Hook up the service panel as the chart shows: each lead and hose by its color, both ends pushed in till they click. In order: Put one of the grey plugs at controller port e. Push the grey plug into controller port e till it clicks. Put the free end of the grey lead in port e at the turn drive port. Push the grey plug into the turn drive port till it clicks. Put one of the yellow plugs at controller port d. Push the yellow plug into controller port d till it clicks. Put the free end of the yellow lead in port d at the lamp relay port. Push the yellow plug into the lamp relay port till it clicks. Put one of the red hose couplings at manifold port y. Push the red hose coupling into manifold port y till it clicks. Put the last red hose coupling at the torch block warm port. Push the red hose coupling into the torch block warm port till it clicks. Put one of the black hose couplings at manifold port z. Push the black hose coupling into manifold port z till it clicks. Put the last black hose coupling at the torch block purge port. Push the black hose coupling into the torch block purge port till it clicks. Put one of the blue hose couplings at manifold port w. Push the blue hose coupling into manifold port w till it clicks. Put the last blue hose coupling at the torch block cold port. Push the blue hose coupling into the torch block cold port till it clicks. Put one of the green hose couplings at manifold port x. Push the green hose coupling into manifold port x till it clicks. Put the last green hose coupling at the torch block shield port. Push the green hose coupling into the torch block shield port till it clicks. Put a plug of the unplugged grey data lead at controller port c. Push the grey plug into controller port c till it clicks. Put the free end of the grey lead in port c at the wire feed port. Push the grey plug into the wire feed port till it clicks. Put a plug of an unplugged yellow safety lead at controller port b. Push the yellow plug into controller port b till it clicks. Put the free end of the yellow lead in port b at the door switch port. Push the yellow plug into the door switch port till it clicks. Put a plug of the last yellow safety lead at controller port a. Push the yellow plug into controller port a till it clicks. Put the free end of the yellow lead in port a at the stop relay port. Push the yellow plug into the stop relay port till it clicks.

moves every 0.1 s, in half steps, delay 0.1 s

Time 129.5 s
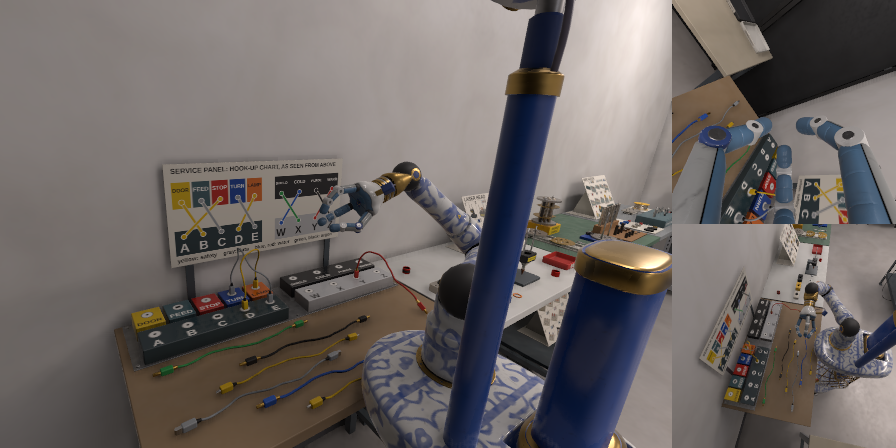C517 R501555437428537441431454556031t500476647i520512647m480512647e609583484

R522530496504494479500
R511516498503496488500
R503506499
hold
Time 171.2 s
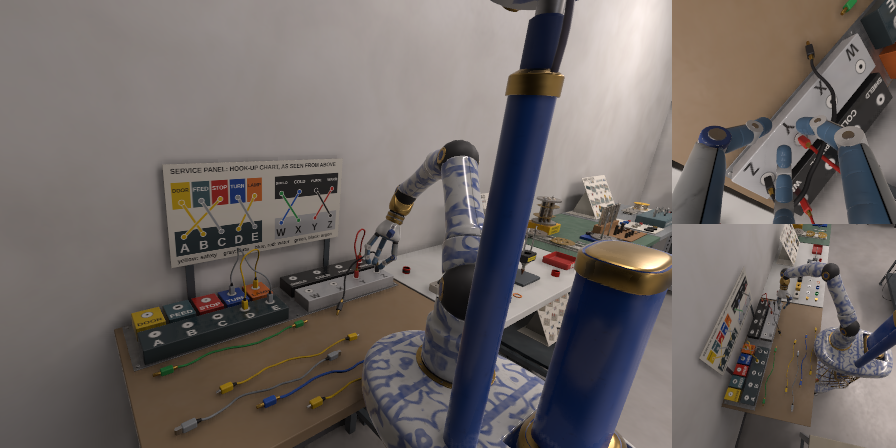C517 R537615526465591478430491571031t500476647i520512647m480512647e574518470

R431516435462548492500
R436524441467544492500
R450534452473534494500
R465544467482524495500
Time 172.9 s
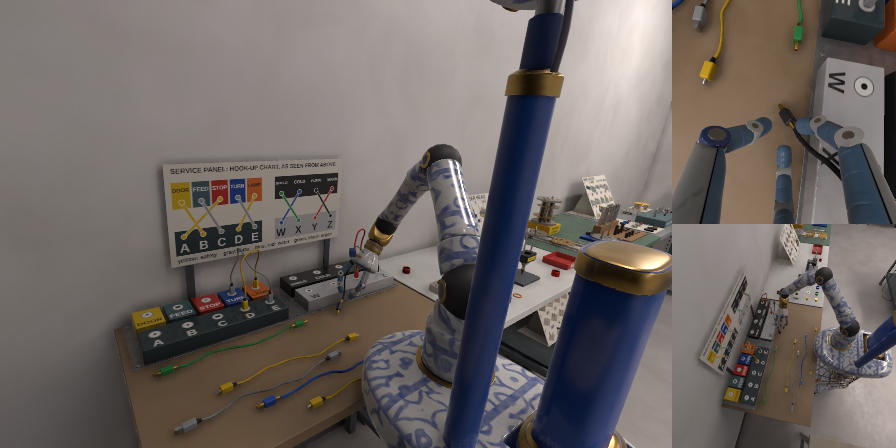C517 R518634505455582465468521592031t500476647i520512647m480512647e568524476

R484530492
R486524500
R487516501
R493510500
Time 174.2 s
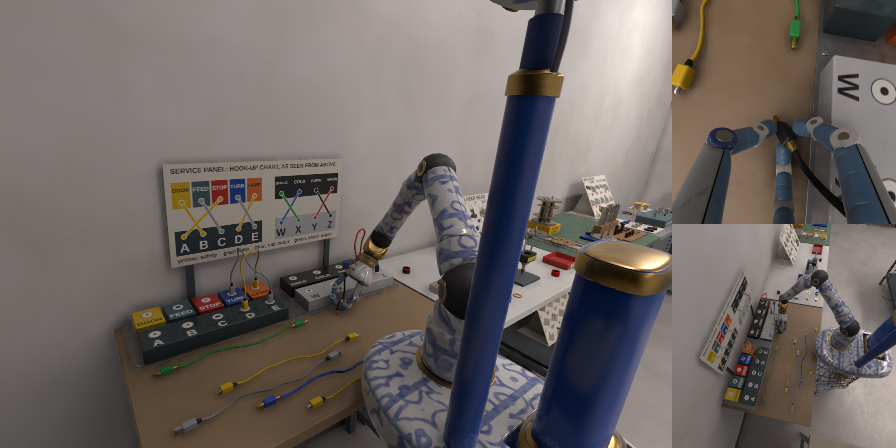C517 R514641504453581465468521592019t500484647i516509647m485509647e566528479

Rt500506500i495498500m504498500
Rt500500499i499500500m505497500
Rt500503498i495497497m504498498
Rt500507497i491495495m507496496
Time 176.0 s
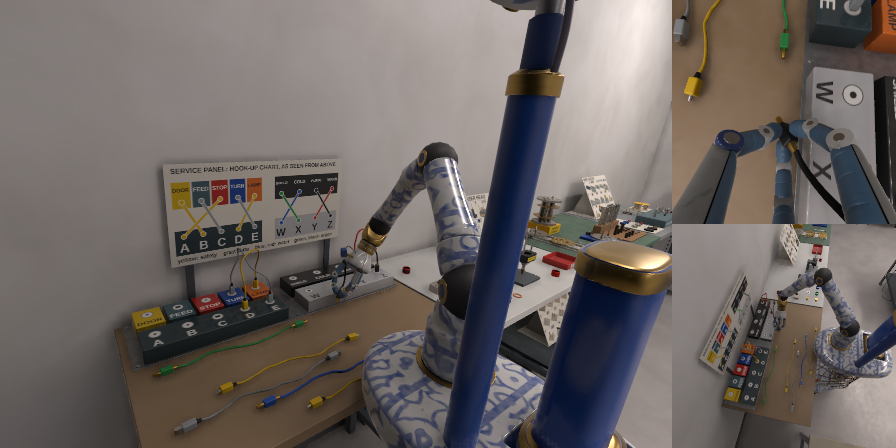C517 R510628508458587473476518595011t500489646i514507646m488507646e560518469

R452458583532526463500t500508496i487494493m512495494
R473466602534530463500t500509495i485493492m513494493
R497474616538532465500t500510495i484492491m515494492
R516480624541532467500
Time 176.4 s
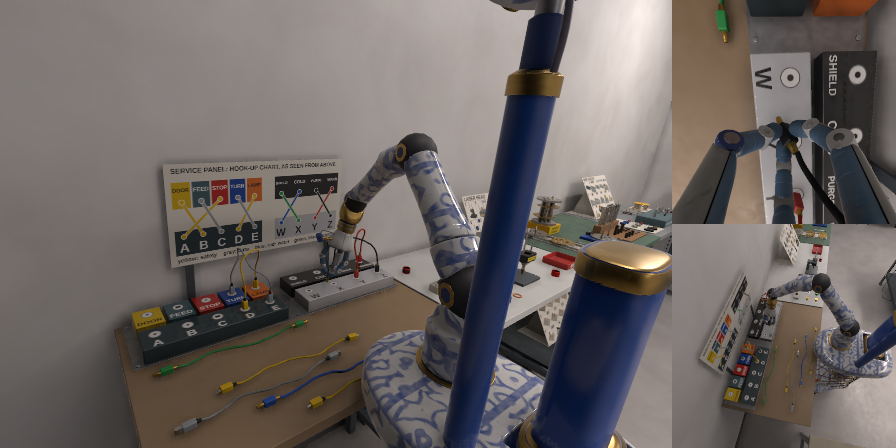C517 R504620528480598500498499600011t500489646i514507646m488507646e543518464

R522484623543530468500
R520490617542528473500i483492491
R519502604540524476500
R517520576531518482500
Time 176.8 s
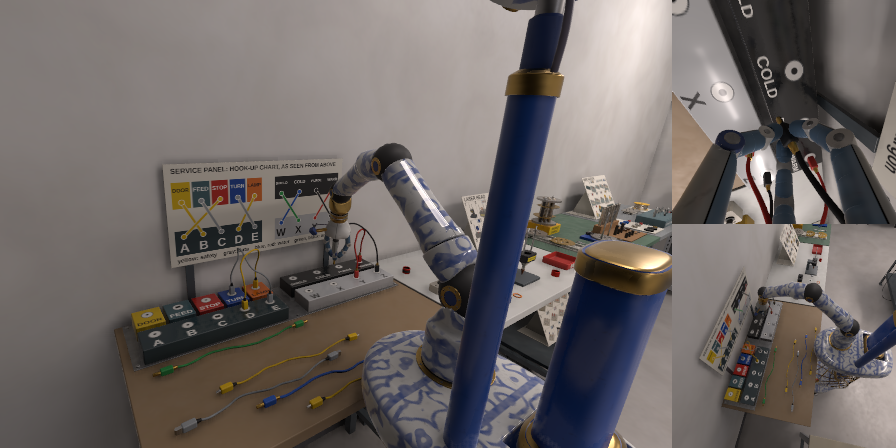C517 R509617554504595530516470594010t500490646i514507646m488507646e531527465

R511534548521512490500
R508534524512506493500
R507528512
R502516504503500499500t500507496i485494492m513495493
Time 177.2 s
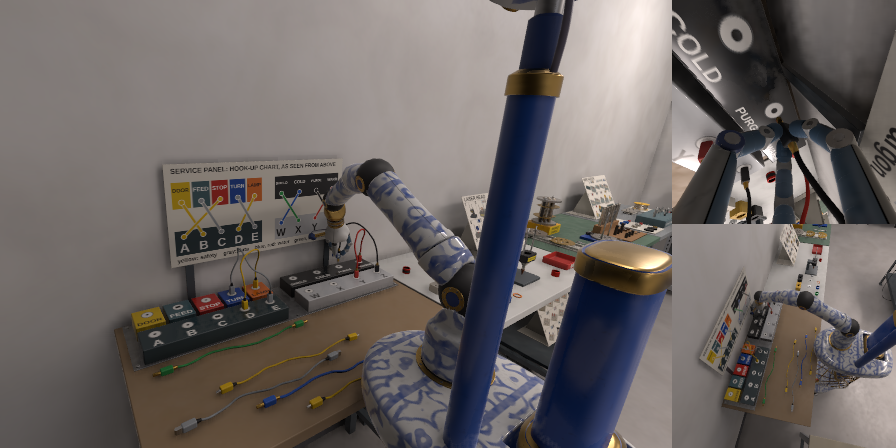C517 R511622564514590541521457588010t500490646i514507646m488507646e526534467

Rt500505497i488496494m511497494
hold
Ri487496494
hold
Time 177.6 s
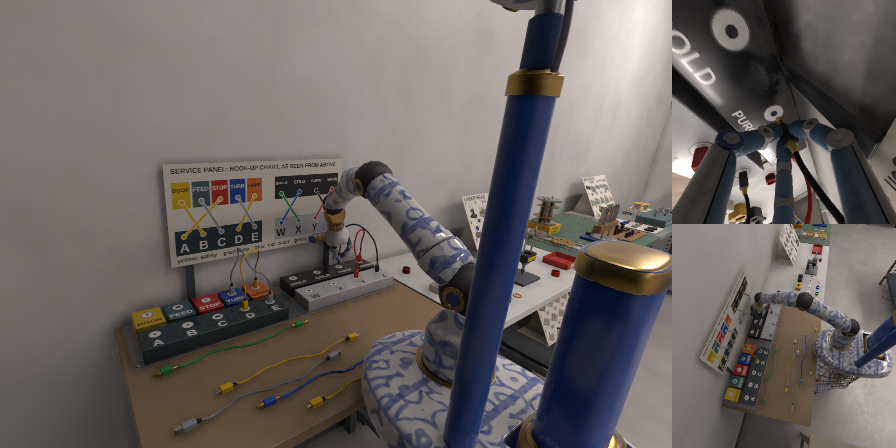C517 R511624564513590542521456588011t500489646i514508646m488507646e526534467

hold
R503500499
hold
R502500501
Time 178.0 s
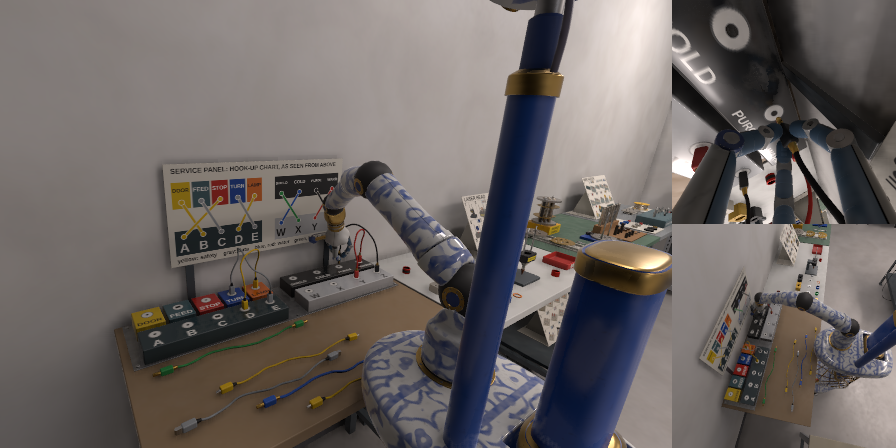C517 R511624564513590542521456588011t500489646i514508646m488507646e526534467

hold
hold
hold
R501506496
R502512494501500503500
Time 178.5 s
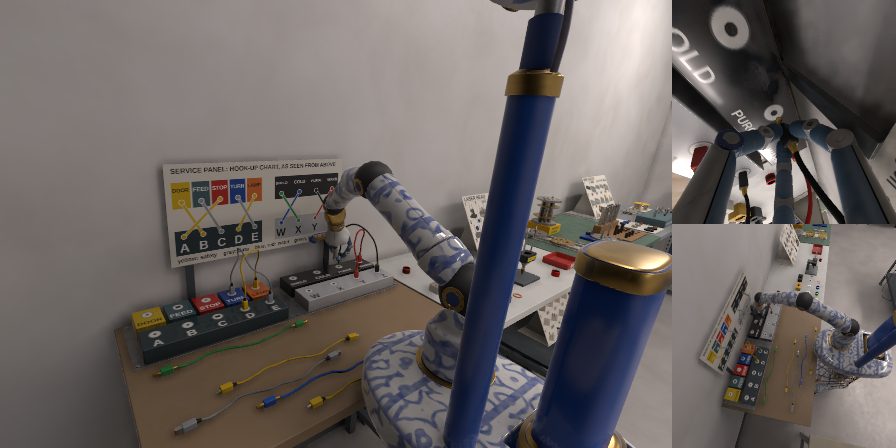C517 R511624564513590542521456588011t500489646i514508646m488507646e526534467

R501512496
R501510498t500504498i487495493
R500512500
R500512500
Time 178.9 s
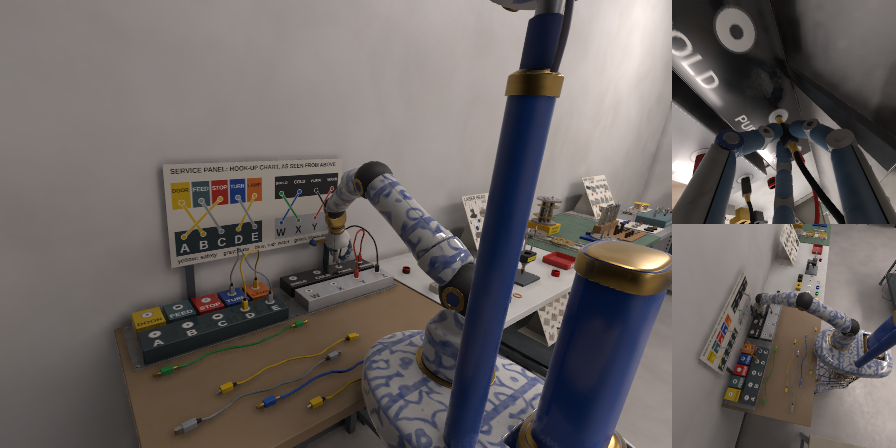C517 R511627563512590542521456587011t500489646i513508646m488507646e526535468

R500512500
R500512500
Rt500505498i485494493m514496494
Rt500506498i484493492m515495493
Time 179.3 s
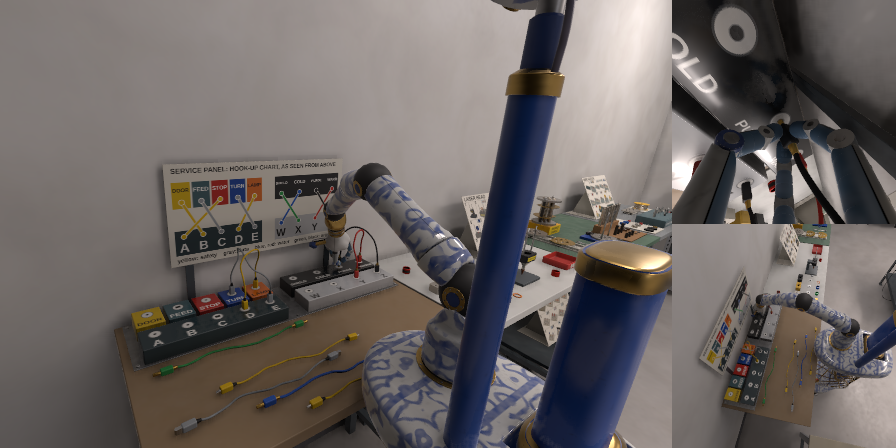C517 R511629563512590542521456587011t500490645i513508646m487508646e525536468

Rt500507497i483492491m517494492
Rm517494491
R502506501497500501500
R503506502490500508500
R505504503486500514500
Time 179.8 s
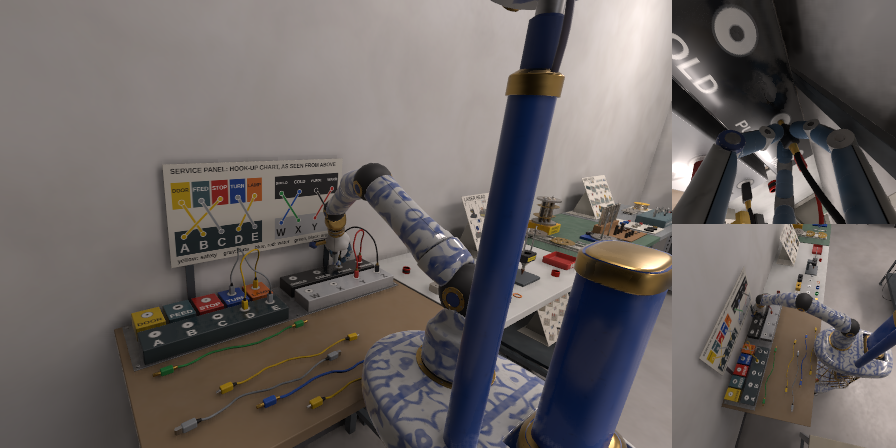C517 R511629563511590541521457588010t500491645i513509646m488508646e527536469

R504504505488500507500
R499502502496500495500i483493491
R498502499503500495500
R501504498507500500500
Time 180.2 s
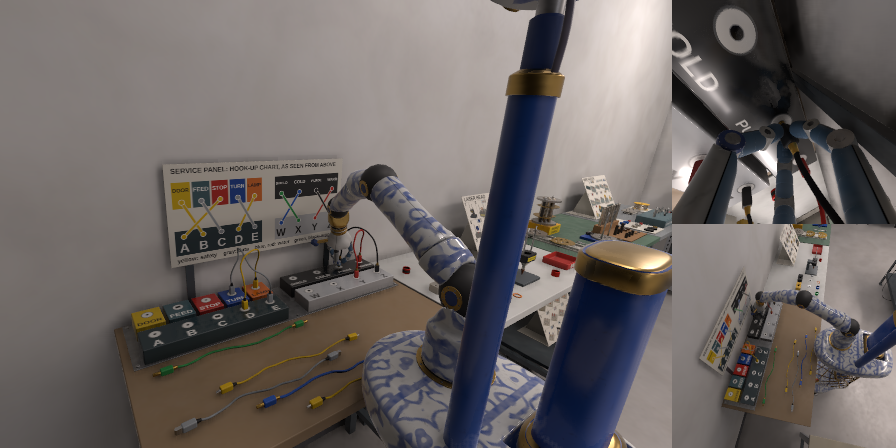C517 R511629564509593536523463590010t500491645i513508646m488508646e528537471

R504502498507500504500
R503502499503500507500
R502502501498500503500
R500504500497500498500
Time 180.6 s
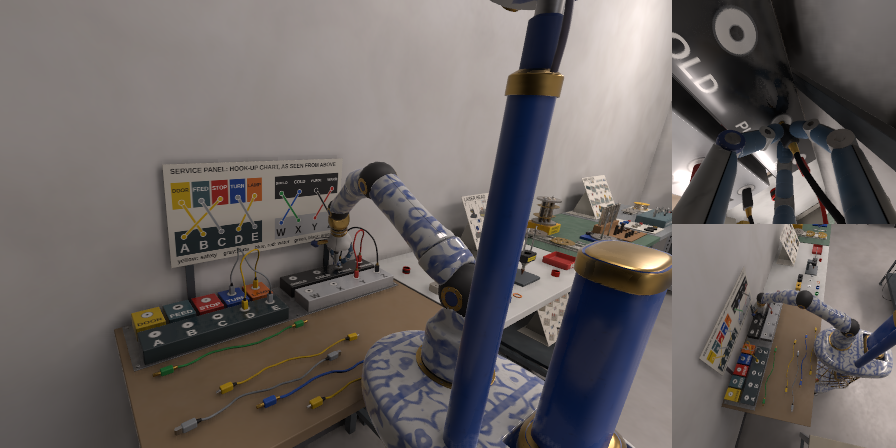C517 R512629564506592539524460589010t500491645i513508646m488508646e529535470

R500504500497500498500
hold
R502504501498500499500
Rt500505497
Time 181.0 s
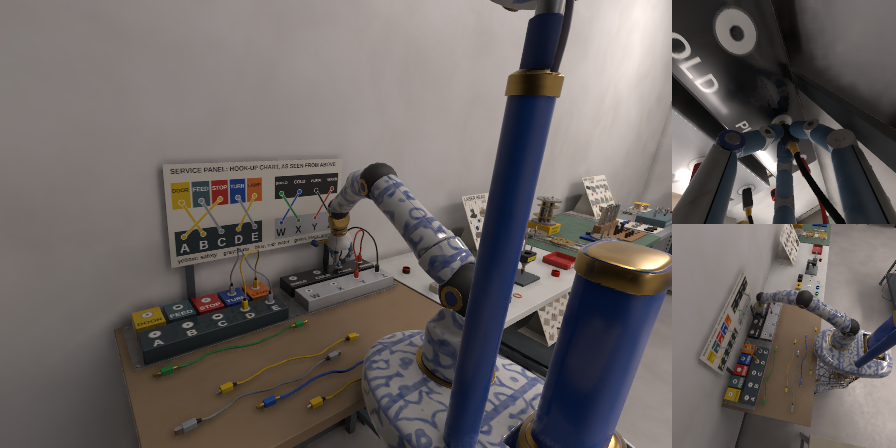C517 R512629564507592538524462589010t500491645i513508646m488508646e529536471

hold
R500502500t500504498i486495493m513496494
R500500500t500501499i495498498m505499498
R500496500t500499500i501500500m499500500
R501490503494500501500t500499500i501501500m499501500
R499482504487500501500t500498500i501501500m499501500
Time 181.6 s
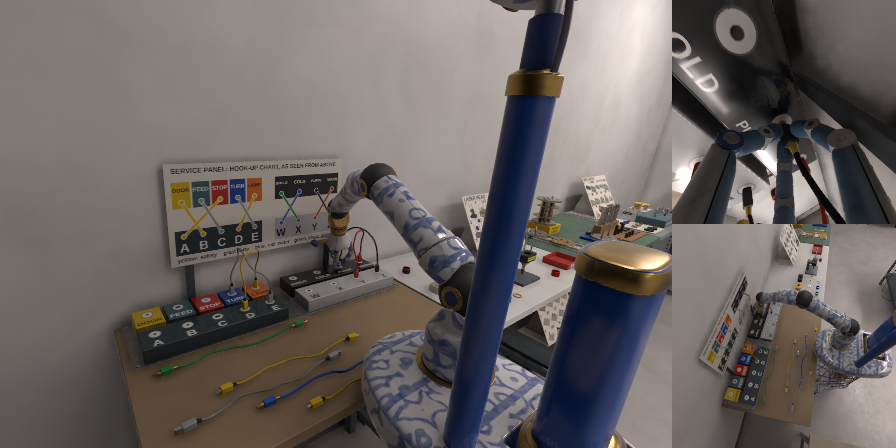C517 R512629563508593537523462590013t500489645i515509647m486508646e530536471

R501476506484502502500t500498500i501501500m499502500
R498474506487502501500t500497500i502503500m498502500
R498482506490500501500i503504500m498502499
Rt500499500i505506500m499500499
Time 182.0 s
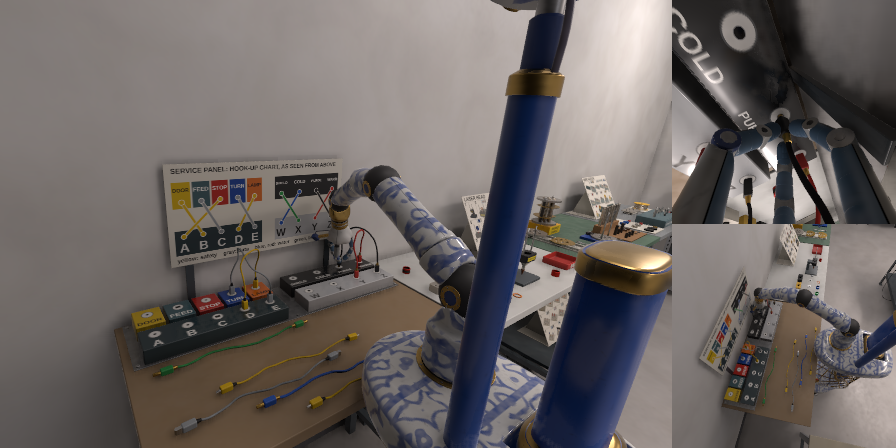C517 R512625564507596528524471593015t500486646i513506645m485510646e532538474

Ri507507501m501499500
Ri508509502
R496496507500502500500t500500501i503504503m499499501
Rt500503501i500502502m502498501
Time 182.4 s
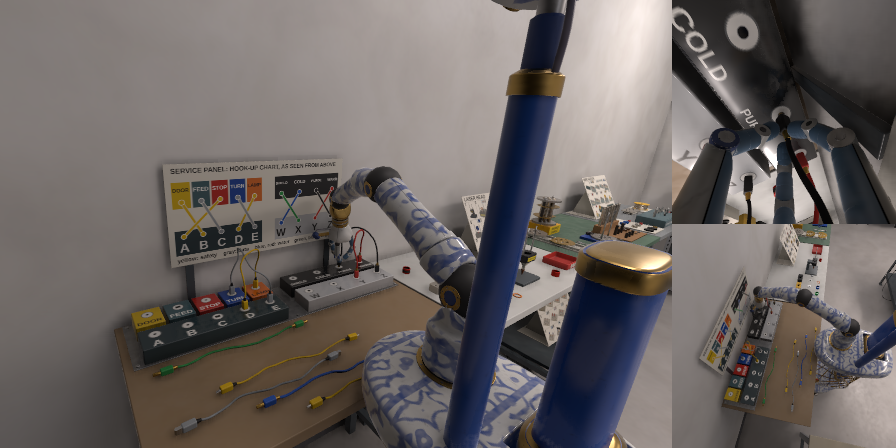C517 R512625564507596527524472593015t500486646i513506645m485509646e532538474

Ri498501502m503498501
Rt500504500i497500501m504498500
Rt500500499i497500501m505497500
Rt500499500i496499501m505497500
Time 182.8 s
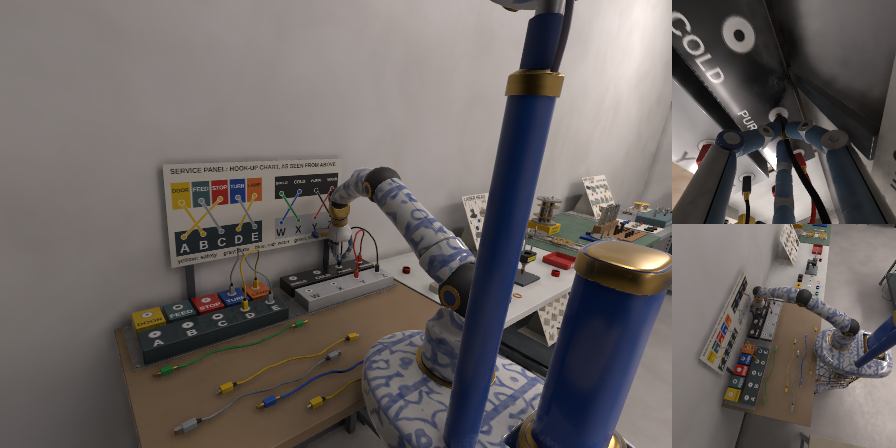C517 R512624564507596527524472593008t500488647i510504647m488507647e532539475

Rt500501499i499500499m502499499
Rt500508497i492496495m508496495
Rt500513494i485493490m515492490
Rt500511495m514492491
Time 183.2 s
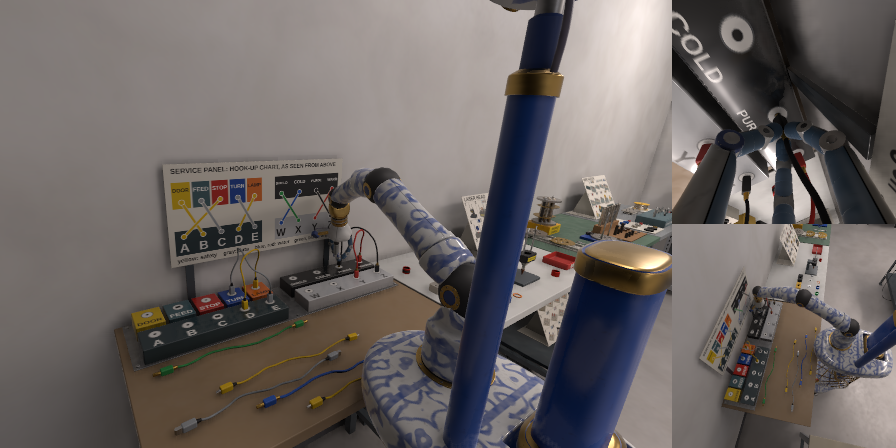C517 R512624564507596527524472593005t500491645i509504646m488506647e532539475

Ri486493492
R501506498
R501512498
R501516496t500509496i484492490m516491490
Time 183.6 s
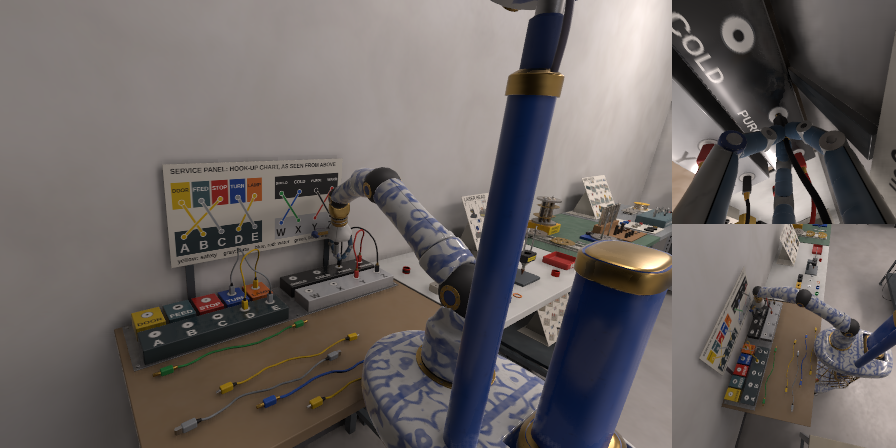C517 R512624564507596527524472593004t500493644i509504647m488507647e532539475

R501522496t500510495i482491489m518490489
R499526497t500511494i481490487m520488487
R499530497
R499530494
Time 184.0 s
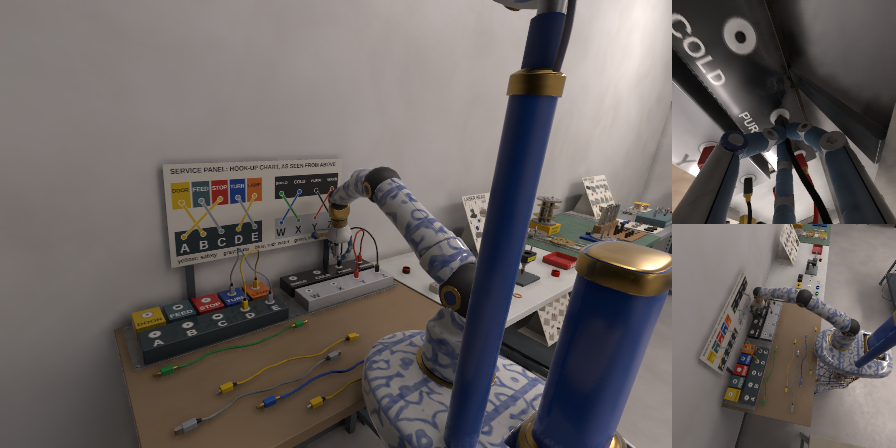C517 R511625564507596528524471593004t500495644i509505647m488508647e532538474

R499528494
R502522494
R502522494
R502522494
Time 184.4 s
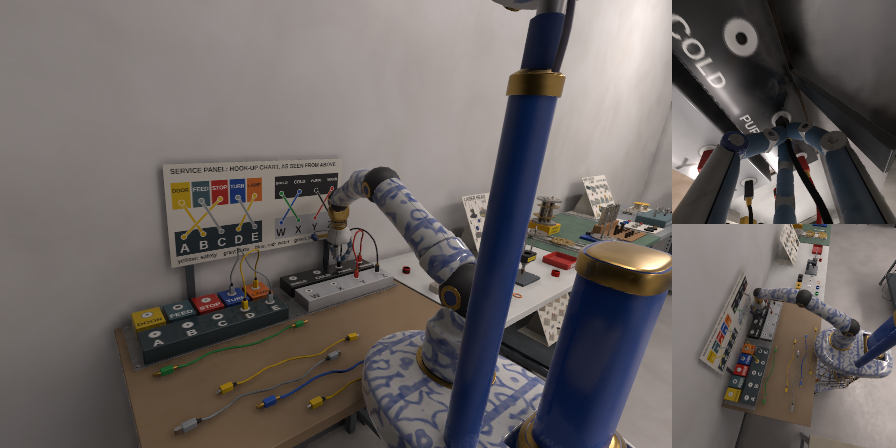C517 R511626563507596528524471593004t500496644i509506647m489509647e531538474

hold
hold
R502514494t500506496i483490488m517488488
R502506494t500497499i493495494m508493494
R502504494t500487503i505502499m497499499
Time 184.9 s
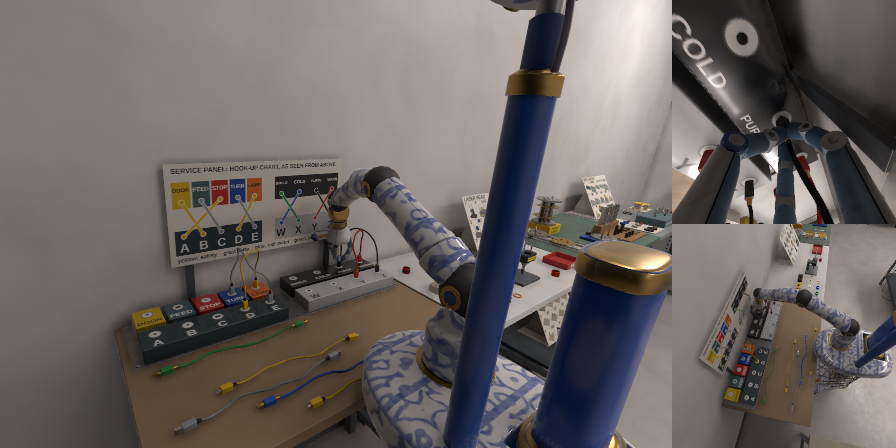C517 R511626563507596528524471593004t500495643i510506646m489509647e532538474

Rt500483503i508505500m492502500
R501500496t500486503i509505501m491503501
R501494498t500494501i508504501m494503501
R497482493i504502500m498501500
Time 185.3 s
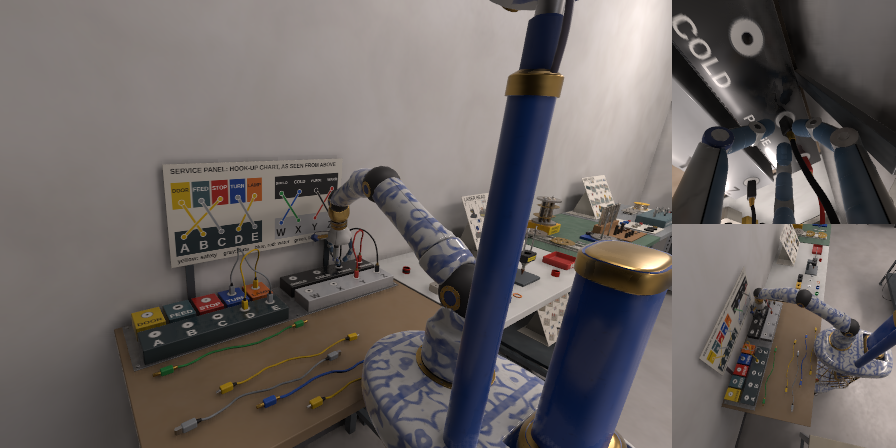C517 R512626562507596527524472593026t500478647i518510646m482511647e532537473

R494468484500498500500
R492446473499496497500
R491424460501494496500i499500500
R489410452501494496500
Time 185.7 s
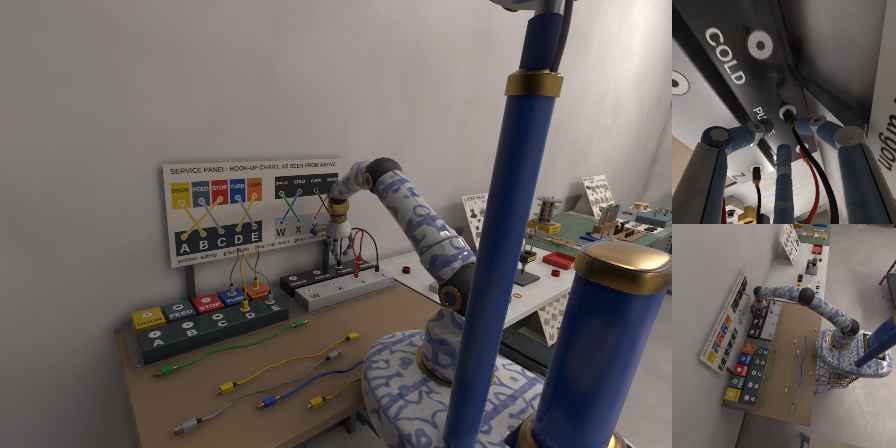C517 R510615557508596528521471593028t500478647i520511646m481511646e532528467

R487404448499494494500
R488406446497492493500
R491414446497490493500
R501440438497482486500
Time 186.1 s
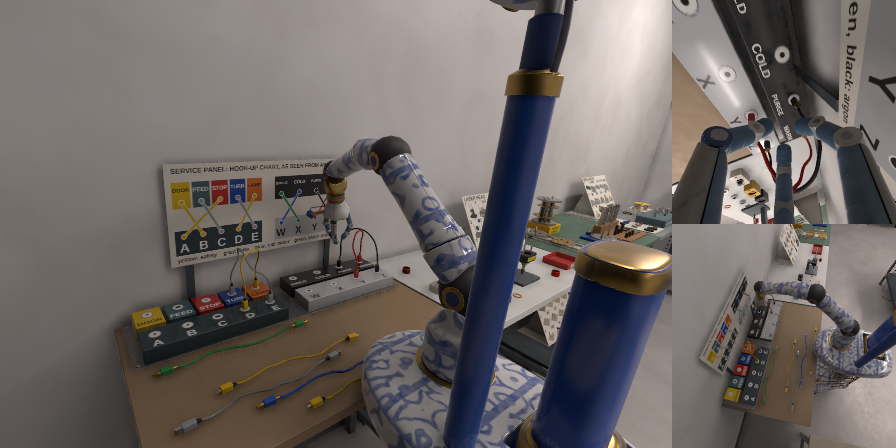C517 R508595545510596528514471595027t500478647i519511646m481511646e534516456

R507466428497470479500
R514498418497458472500
R523522412494450465500
R526532407492446461500
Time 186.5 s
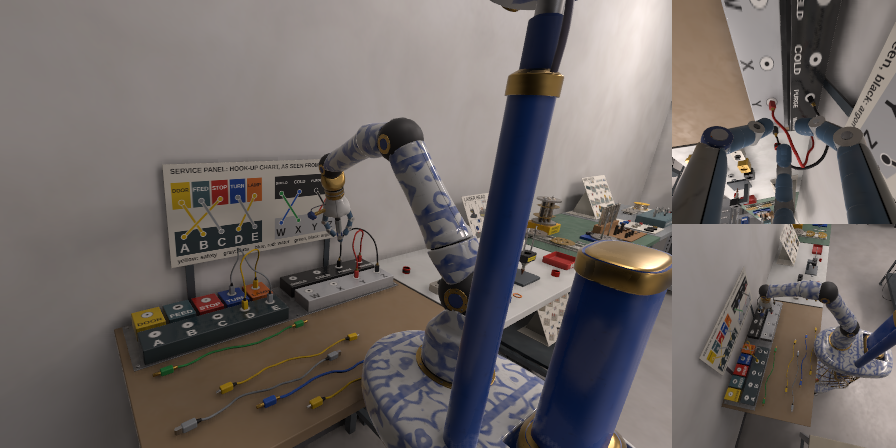C517 R511593528519593531481473594027t500478647i519511646m481511646e536506443

R527534405491444460500
R527536405487446458500
R526538407486448457500
R522540409484448458500
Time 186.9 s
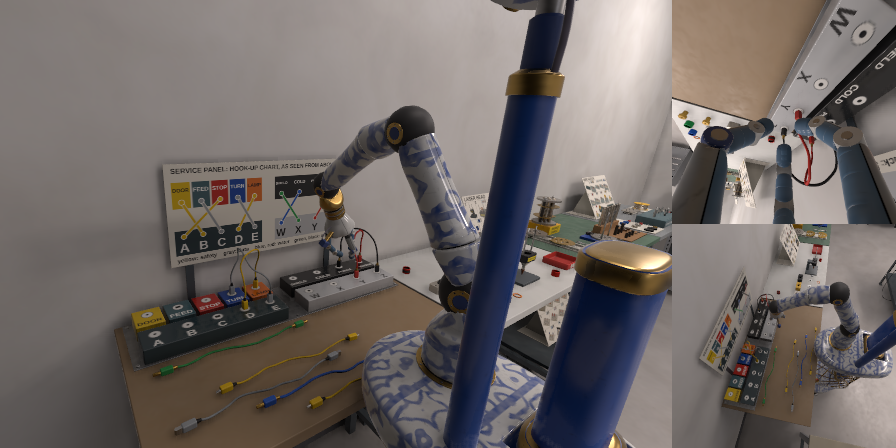C517 R517601508534588535439492579027t500478647i519511646m481511646e537502433

R522540409482448459500
R521542411480450458500
R520544412478452457500
R518544411477454456500
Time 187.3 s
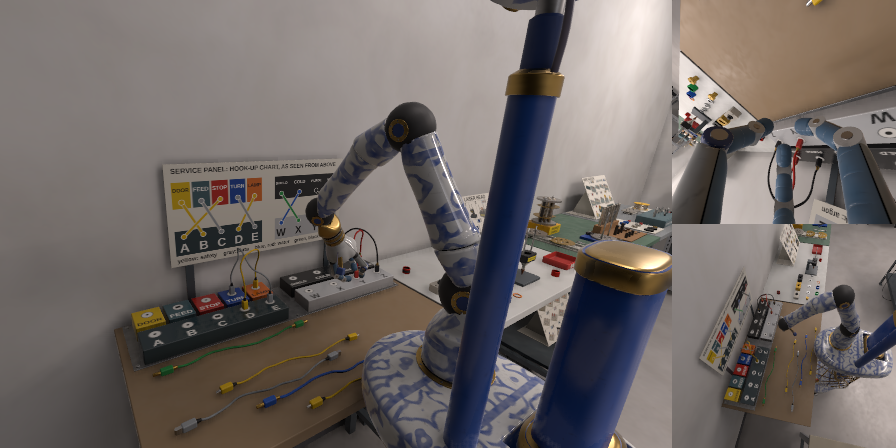C517 R522610489546580538416525549027t500478647i519511646m481511646e535501427

R521544411476456457500
R520544412473456458500
R518544411471458457500
R518546411471460457500
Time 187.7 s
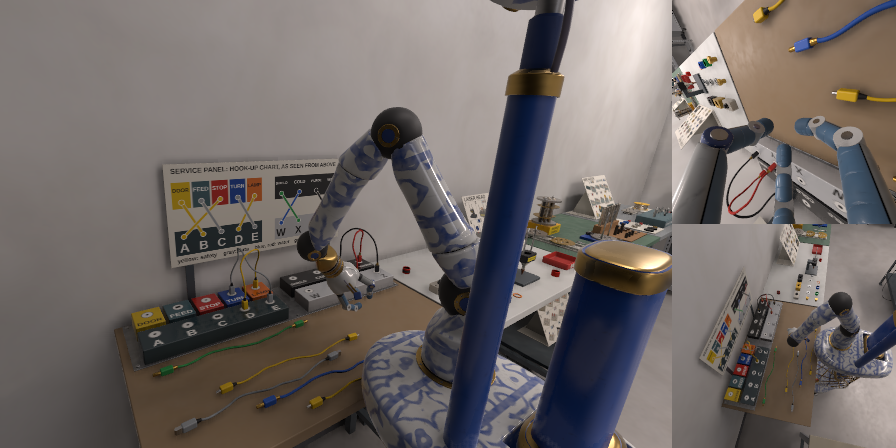C517 R526619469557571542419558512027t500478647i519511646m481511646e527505424

R521546415470460456500
R522544428469466460500
R521544444471472464500
R518536466479480474500
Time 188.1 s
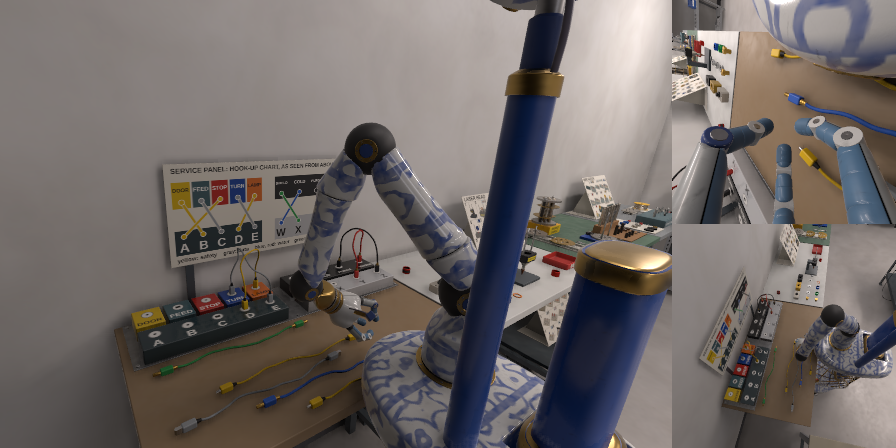C517 R531629454566561544442578478027t500478647i519511646m481511646e515514422

R512526486487488484500
R507514497493494493500
R503504499
hold
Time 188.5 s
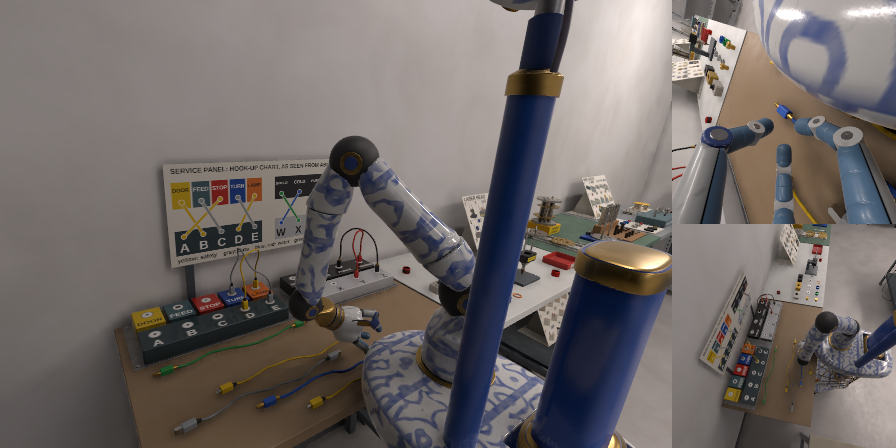C517 R532632452568559544450581469027t500478647i519511646m481511646e511517422

hold
R506504506
R513510513499500502500
R524518521
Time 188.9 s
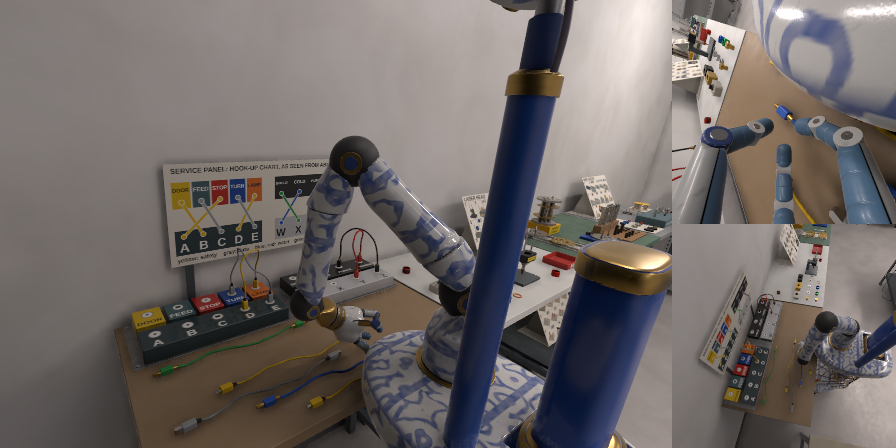C517 R534633453567559544449581469027t500478647i519511646m481511646e511518423

R531524526499500502500
R533526527
R529524524499498502500
R522522517
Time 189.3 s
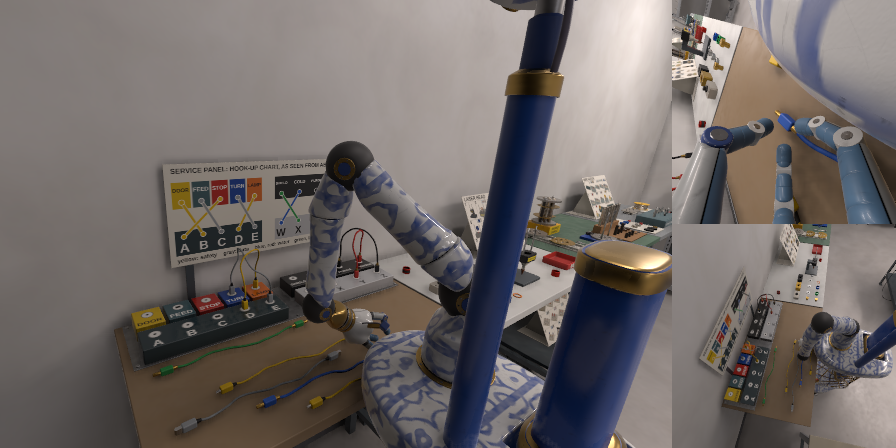C517 R540639459567560544449580468027t500478647i519511646m481511646e508521427

R517518511
R512512508
R507508504
R503504502
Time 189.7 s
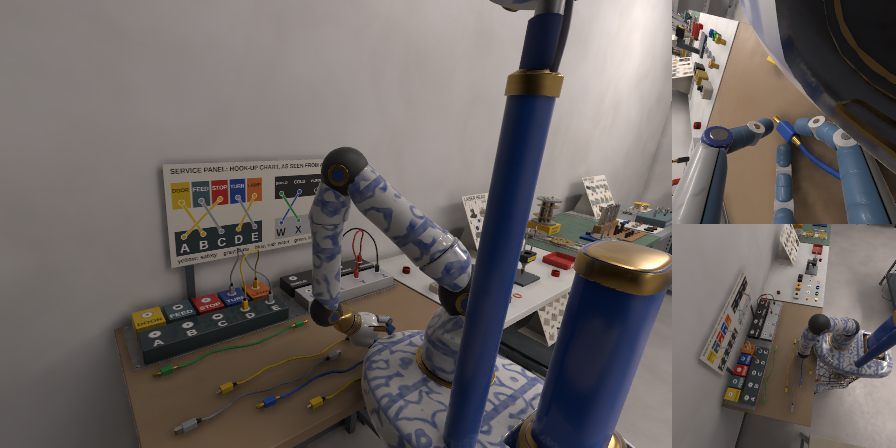C517 R543642460567560544449580468027t500478647i519510646m481511646e506524428

hold
Ri500501501
hold
Rt500503500i499500501m502499501
Rt500505500i496498500m504498500
R502502501t500505500i495498500m504498500
R502504501t500505500i495498500m505497500
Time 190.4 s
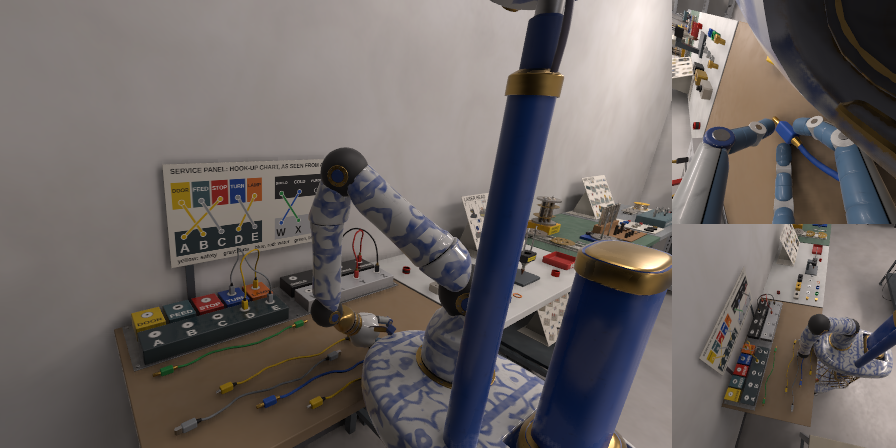C517 R543642461566560544449580468021t500482647i517509647m484509647e506524428

Rt500505500i495498500m504498500
R500502500t500505500i500501500m500501500
R500502500t500505500
Rt500505500
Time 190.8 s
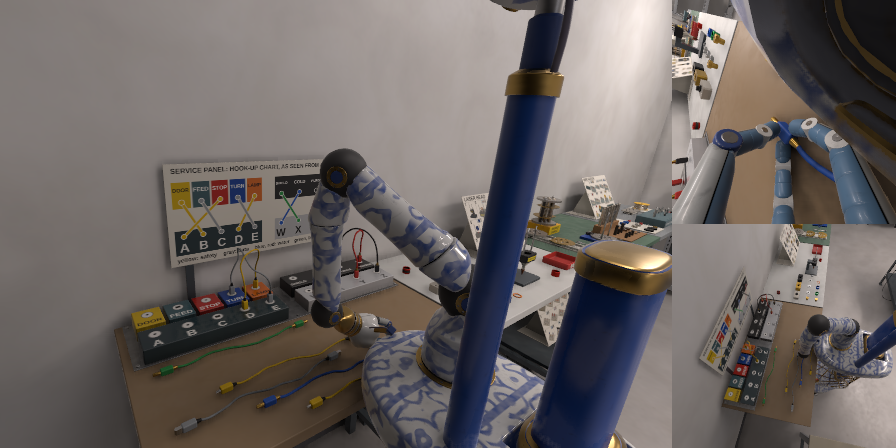C517 R543643461567560544449580468013t500488647i514507647m485507647e506524428

Rt500505500m500501500
Rt500502499i496499499m504499499
Rt500506496i490496496m510496496
Rt500510493i485493492m515493492
Rt500511494m515493492
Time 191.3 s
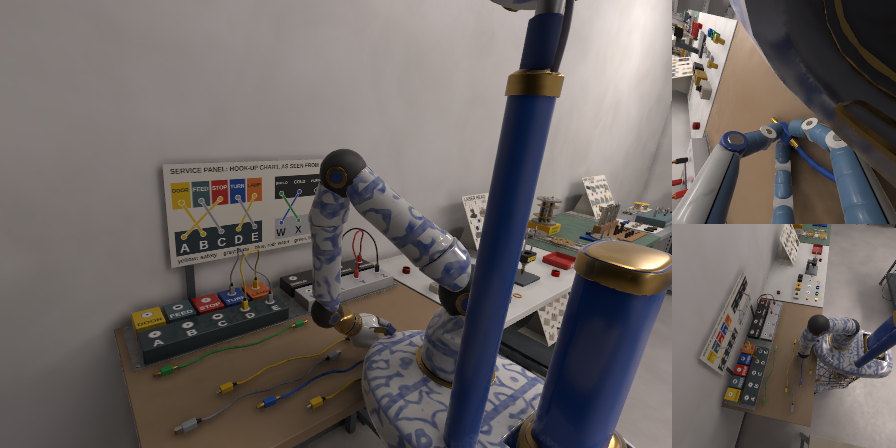C517 R543643461567560544449580468009t500491646i513506646m486507646e506524428

R500498500t500509495
R498490499499500502500
R497478501496500502500
R494462501495500504500i486494492
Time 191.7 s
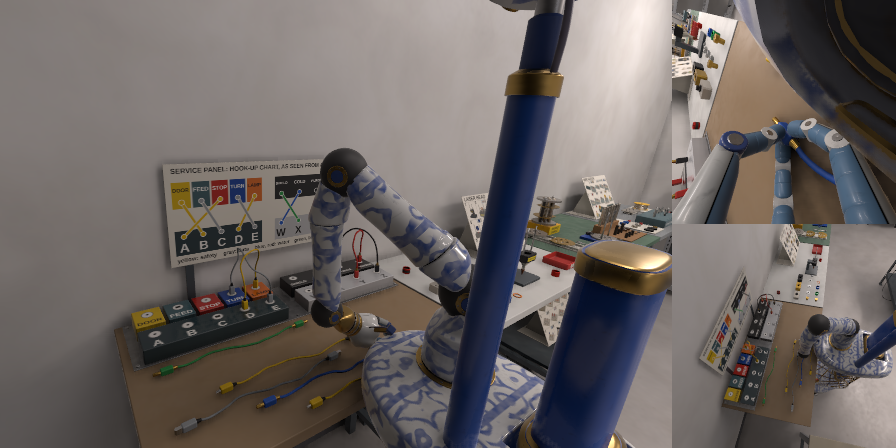C517 R543642460566561544448579467008t500493645i513506646m487506646e508522428

R488448504492500509500
R471444522484500516500
R452448543477500521500
R432454565469500528500
